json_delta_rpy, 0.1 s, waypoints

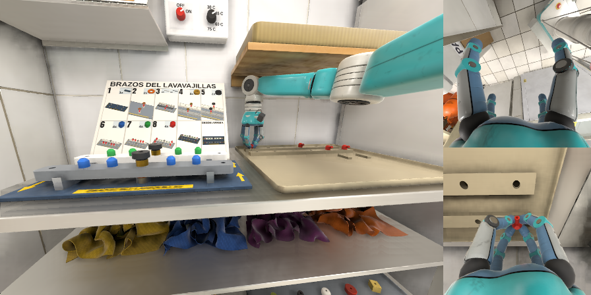R 560 -469 31, 1 0 -100, 95 30 1, 11, tips 0 -12 123, 12 0 123, 0 13 123, -13 0 123. L 296 341 126, -1 0 -100, 0 -100 0, 126, tips 0 73 123, 73 0 123, 0 -73 123, -73 0 123. Base. Head -34 12. Camera 155 -53 137, 81 -55 -20, -56 -83 0

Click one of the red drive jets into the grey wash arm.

{"right": {"position": {"x": 0.2, "y": -0.1, "z": 10.4}, "grip": 0.00, "thumb": {"thumb_x": 0.0, "thumb_y": 13.3, "thumb_z": -7.5}, "index": {"index_x": -19.8, "index_y": 0.0, "index_z": -12.2}, "middle": {"middle_x": 0.0, "middle_y": -18.0, "middle_z": -10.7}, "ring": {"ring_x": 19.6, "ring_y": 0.0, "ring_z": -11.9}}, "left": {"position": {"x": -0.5, "y": 0.7, "z": 0.1}, "rotation": {"roll": 0.0, "pitch": -0.3, "yaw": 0.0}}, "base": {"forward": 0.2, "left": 0.0, "turn_left": 0.0}, "head": {"pan": 0.8, "tilt": 0.3}}
